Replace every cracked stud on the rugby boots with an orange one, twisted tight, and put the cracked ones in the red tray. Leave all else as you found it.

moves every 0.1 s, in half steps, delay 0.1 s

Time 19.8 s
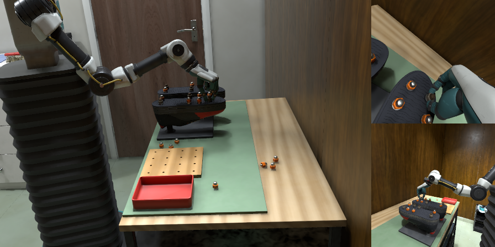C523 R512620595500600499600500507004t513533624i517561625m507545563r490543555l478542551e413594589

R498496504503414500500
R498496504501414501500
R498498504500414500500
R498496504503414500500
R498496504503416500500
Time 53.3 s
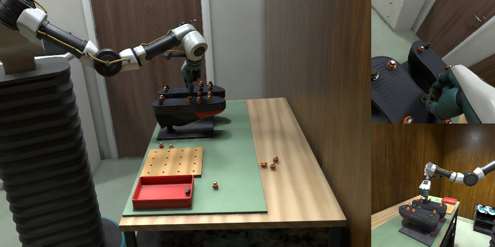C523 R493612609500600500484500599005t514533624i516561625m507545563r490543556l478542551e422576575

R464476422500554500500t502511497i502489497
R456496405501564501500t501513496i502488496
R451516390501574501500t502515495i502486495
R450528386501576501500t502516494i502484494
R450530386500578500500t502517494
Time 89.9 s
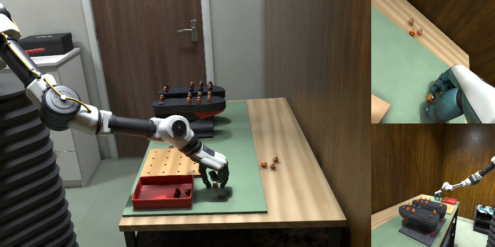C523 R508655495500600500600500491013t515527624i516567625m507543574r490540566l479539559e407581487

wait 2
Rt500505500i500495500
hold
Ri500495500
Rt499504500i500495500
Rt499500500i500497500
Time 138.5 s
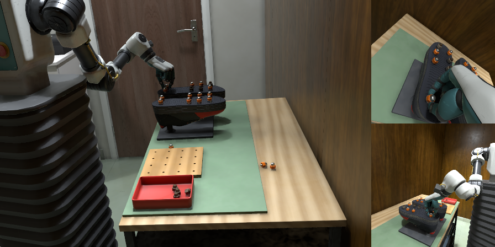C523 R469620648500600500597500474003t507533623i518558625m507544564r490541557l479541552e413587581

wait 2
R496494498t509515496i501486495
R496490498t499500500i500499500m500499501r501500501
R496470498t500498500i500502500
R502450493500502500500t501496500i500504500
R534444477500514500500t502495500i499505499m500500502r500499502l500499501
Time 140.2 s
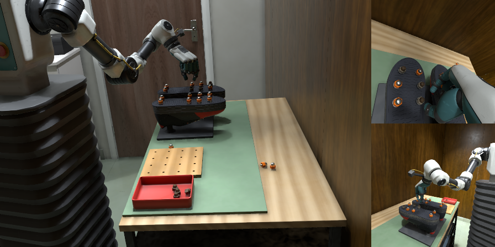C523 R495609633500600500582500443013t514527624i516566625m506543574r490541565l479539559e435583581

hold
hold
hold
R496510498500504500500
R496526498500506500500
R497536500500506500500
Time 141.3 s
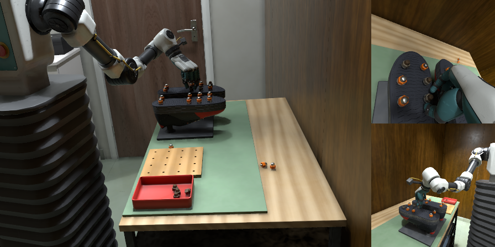C523 R495619633500600500579500439013t514527624i516566625m506543574r490541566l478539560e434583580

R497500500500500500500
hold
hold
hold
Rt501504500i500497500
hold
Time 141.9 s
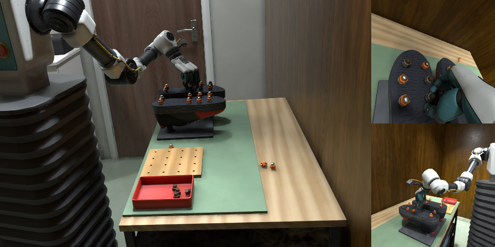C523 R495620633500600500579500438012t515528624i516566625m506543574r490541566l478539560e434583580

Ri500496500
Rt500503500i500496500
Rt500503500i500496500
Rt500503500i500501500
R497496497500490500500t501513496i502487495m500500499r500500499l501501499
R499496499500474500500t503527488i505472487m500500497r500500497l501500497
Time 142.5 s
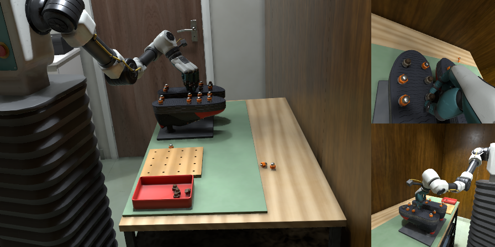C523 R495620633500600500579500439006t515532624i516563625m506543574r490541566l478539560e434583580

R499496499500462500500t505538480i508462479l501500497
R499496499501458499500i507464480m500500497r500500497l501500497
R499494499501458499500m500500497r500500497l501500497
R499494501501460499500t502536481m500500497
R499496501500460500500t500536481i508464480m500500497r500500497l500500498
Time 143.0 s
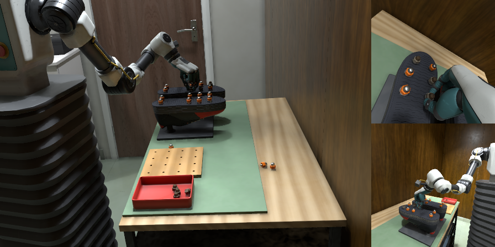C523 R495621633500600500596500472002t520534624i516560624m506544569r490540561l480539555e432591572

R499494501500460500500
R499496501500462500500t498535481m500500497r500501497l500501498
R499496501501464499500
R499494501501468499500i508464479m500500497r500501498
R499496501501470501500t496535482i508463479m500500497l500501499
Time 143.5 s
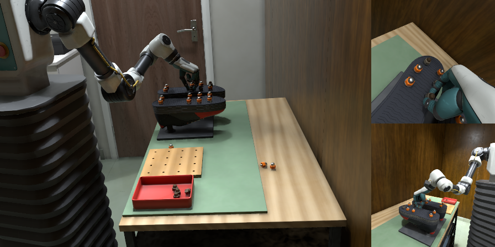C523 R495621633500600499600500502002t521535623i516561625m506544566r490541558l479540552e432594565

R499496501501476501500
Rm500501498r499501499
hold
Rt497535482r500501499l500501499
hold
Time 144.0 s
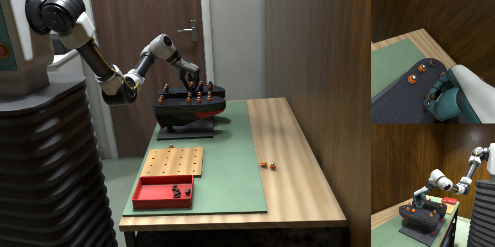C523 R495620633500600500599500516003t517535623i516561625m506545562r490542556l478541551e433595562

R499496499500496500500t498529486i506469484m500501499r500501498l500501499
R500496497500476500500t498522491i504476490m500501498l500501499
R500496497500454500500t499517494i503480493m500501499r499501499
R499496496500434500500t502515495i500485494
R499496496500422500500t506513496i498489496m500500501
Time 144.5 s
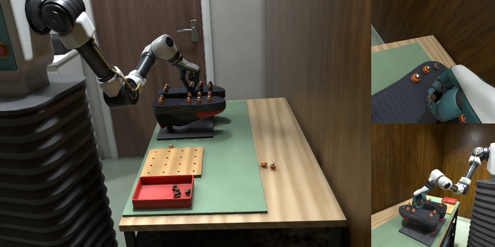C523 R495620634500600500590500544005t508533623i517559625m506546561r490543555l478543550e437597555

R500496494500416500500t507515495i501487495m500499501
R499496496500414500500t505517495i502487495l500499501
R497496497500414500500r500500501
R499496499500414500500
R499498499500414500500
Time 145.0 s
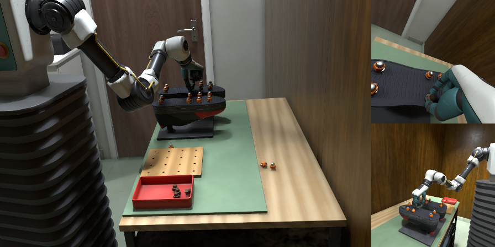C523 R495620633500600499535501594005t514532624i516560625m506545562r489543556l477542551e453593542

R499498499501414501500
R500496500501414501500
R500496500501414501500
R500498500500414500500
R499498501500416500500
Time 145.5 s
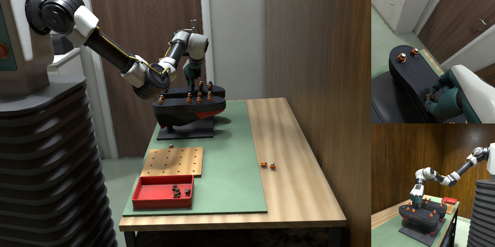C523 R495620633500600500466500594005t515532624i516560625m506545562r490543556l477542551e463585544

R499496501500414500500
R499496501499416501500
R499496501499426501500
R499494501500436500500
R496492501500448500500
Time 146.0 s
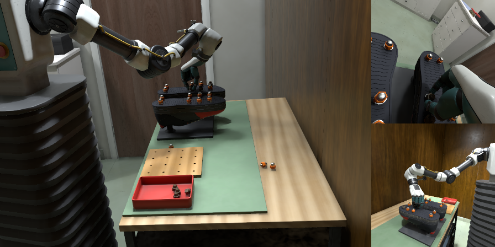C523 R496620633500600500413500549005t516533624i516561625m506545562r490543556l477542551e465574565

R496490501500462500500
R496490501500478500500
hold
hold
hold
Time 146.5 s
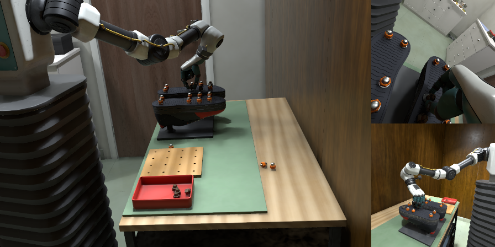C523 R496619634500600500404500528005t513533624i516561625m506545562r490543556l477542551e464565576

R496496496
hold
R496496496
R495496494
Rt503515495m500500501l501500500
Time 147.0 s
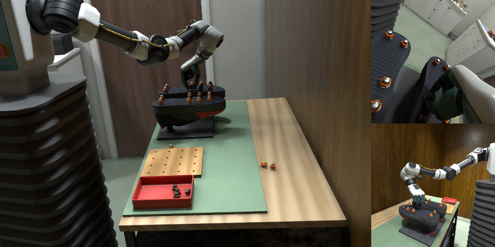C523 R495619633500600500404500528005t513533624i516561625m506545562r490543556l477542551e464566575

hold
hold
R497476497
R497456497
R497452497
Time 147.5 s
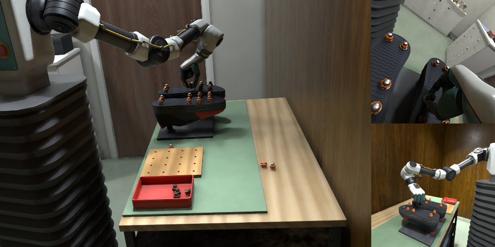C523 R495615633500600500404500528005t514533624i516561625m506545563r490543556l478542551e464566574

R496458498
R496470498
R496482498
hold
hold
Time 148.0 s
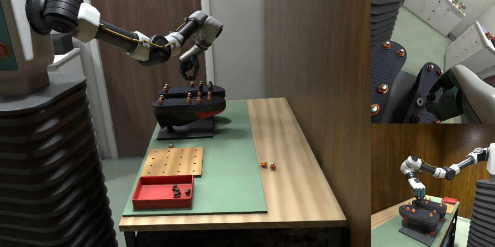C523 R495609633500600500404500528005t514533624i516561625m506545563r490543556l478542551e465566573

hold
hold
R497496500t504515495
hold
hold
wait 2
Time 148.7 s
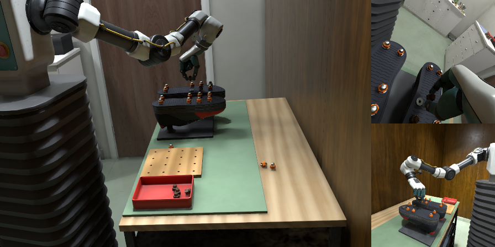C523 R495609633500600500404500528005t515533624i516561625m506545563r490543556l478542551e465566574

B496501493
B490504480
B483506467
B476508455
B470511444
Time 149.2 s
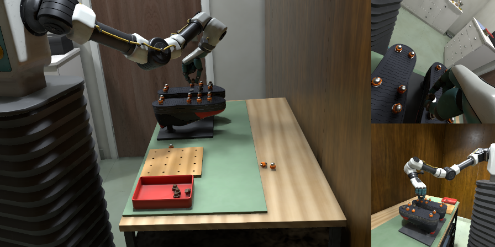C523 R499610615500600500407500536005t516533624i516561625m506545563r490543556l478542551e463566557

B466513436
B463514430
R496496504 B462515427
Rt500510497i501491497 B463515427
Rt500506498i501495499 B464514430
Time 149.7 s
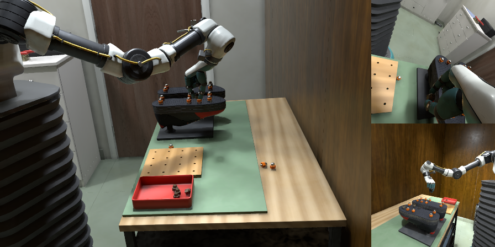C523 R500609567500600500418500557005t516533624i516561625m506545563r490543556l478542551e453566524

B466513435
B470512443
Ri501493498m500500501 B476509453
B482506465
B489504479
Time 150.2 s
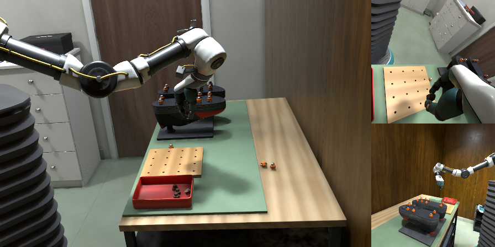C523 R490609522501600500433500575005t516533624i516562625m506545563r490543556l478542551e433565488

hold
hold
hold
hold
hold
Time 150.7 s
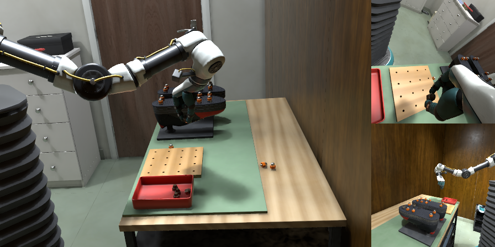C523 R490610520500600500434500576005t515533624i516562625m506545563r490543556l478542551e432565486

hold
hold
hold
hold
R482510489500510500500
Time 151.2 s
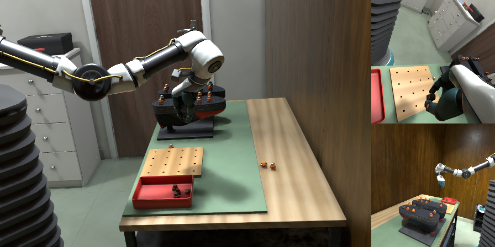C523 R490609520500600500434500575005t515533624i516562625m506545563r490543556l478542551e432565486

R463526474500518500500
R444542456500528500500i501492498
R433550450501534499500t500509498i501490497
R425556447500538500500t500510497i502488496
R424558450501540501500t500512496i502487495m500500499
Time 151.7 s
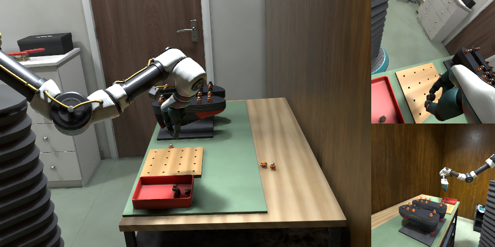C523 R476621509501600499456501590005t515533624i516561625m506545563r490543556l478542551e418580458

R424564450501542501500t501514495i502485495
R423570448503542500500t501515495i502485495
R427578450503542500500
R440588458500542500500
R457588471500534500500t501511497i502489497
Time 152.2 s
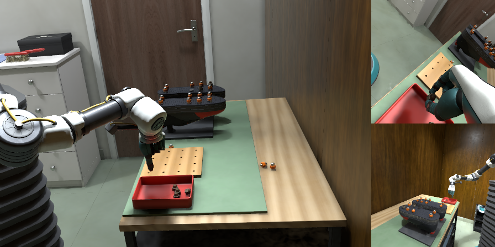C523 R458641497500600500492500600004t515533624i516561625m506545562r490543556l478542551e399576428

R478574488501520499500t501508498i501492498
R494550497t501506498i501494498
R501528501t501506499m500500501
R500510503
hold
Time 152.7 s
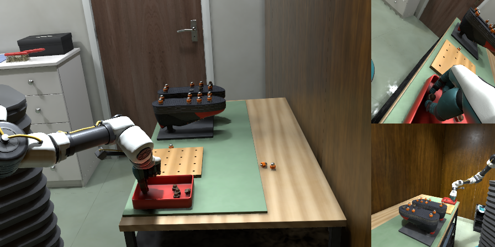C523 R455654495500600500501500600006t515532624i516561625m507545563r490543556l478542551e393582430

R499498501
hold
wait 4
R503498503
hold
hold
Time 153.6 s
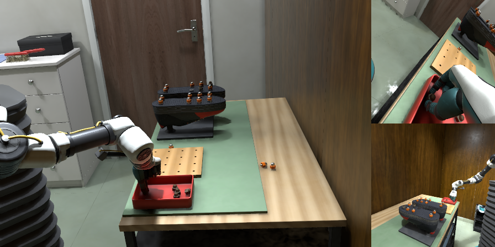C523 R455654495500600500501500600005t515532624i516561625m507545563r490543556l478542551e393582430

hold
R499496501t500504499i500496499
Rt500501500i500499500
R499494501t500498500i500502500
R499490501t500496500i500504500
R499470501
R504452496500504500500t500497500i500501500m500500502r500499501l500499501
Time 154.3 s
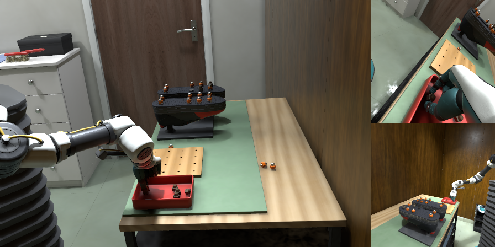C523 R455652495500600500501500600010t515530624i516564625m507545563r490543556l478542551e394581428

R533444470500528500500i500501500m500499505r500500503
R564452442499552501500m500499504r500499504l501498505
R584468423500566500500m500498505l501499503
R593486415500572500500m500498504r500498506l501499506
R596496412500574500500m500499504
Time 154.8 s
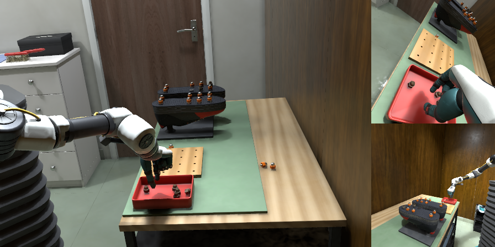C523 R469642482500600500538500592012t515528624i516566625m507543569r490542560l478540555e401562417

R599498410500576500500r500499504
R596500410499574499500m500501502l500500502
R598500408499574499500r500500502
R595502411499574499500m500501502r500500501
R590502415499572499500
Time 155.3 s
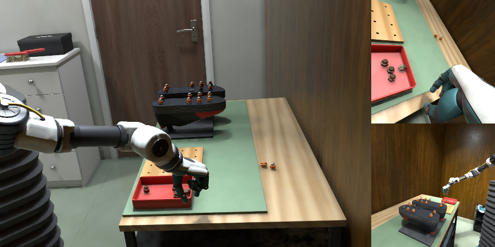C523 R493642460499600501584500554012t515527624i516566625m507543572r490540565l478539559e402564420

R573502431499558499500
R552500453497542500500
R530500473497526500500
R512500489497512500500
R500500497499504499500
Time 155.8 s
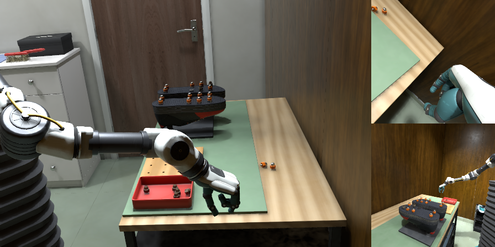C523 R510642443500600501599500511012t515527624i516566625m507543574r490541566l478539560e408573432

hold
R496498501
hold
hold
hold
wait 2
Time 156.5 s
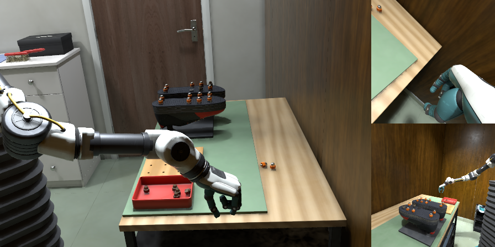C523 R511642442500600500600500509012t515527624i516566625m507543574r490541566l478539560e408573432

R494496503
hold
hold
hold
B502499504
B509494516
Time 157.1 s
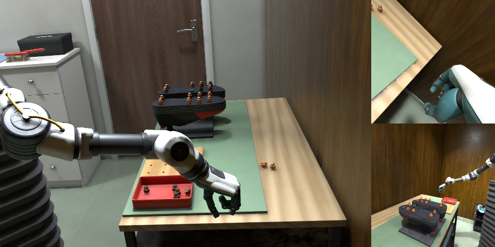C523 R510643443500600500600500509012t515527624i516566625m507543574r490541566l478539560e408573432

B519489532
B528484547
B534481558
B538479564
B539479566
